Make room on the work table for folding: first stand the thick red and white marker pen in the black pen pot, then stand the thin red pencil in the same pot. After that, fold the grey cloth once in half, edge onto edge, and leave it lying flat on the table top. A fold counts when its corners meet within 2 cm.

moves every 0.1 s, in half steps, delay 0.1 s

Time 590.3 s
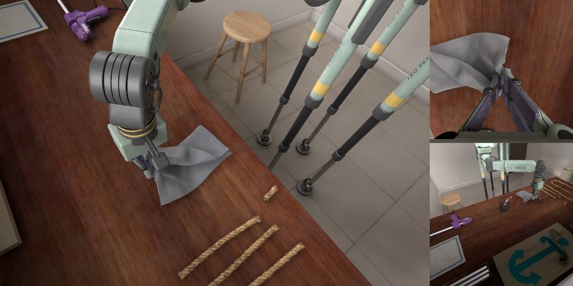C557 R476624310501600500419501441005e496566399

R496532497
R500530500
R502522502
R502516502
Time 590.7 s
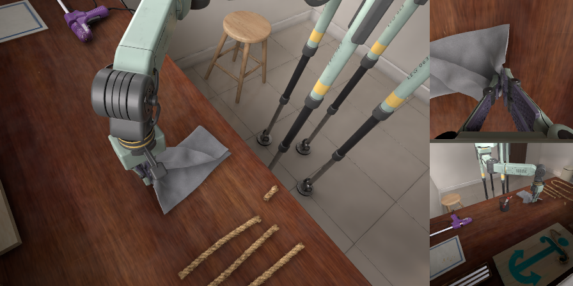C557 R476630310500600500419500441005e495569399

R500510500
R500504500
hold
hold
R500500500500500500515
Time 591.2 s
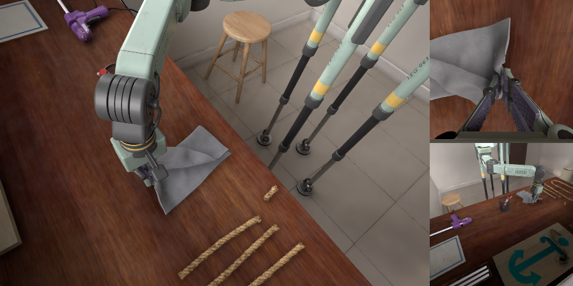C557 R476632310500600500419500441005e495569399

hold
hold
hold
hold
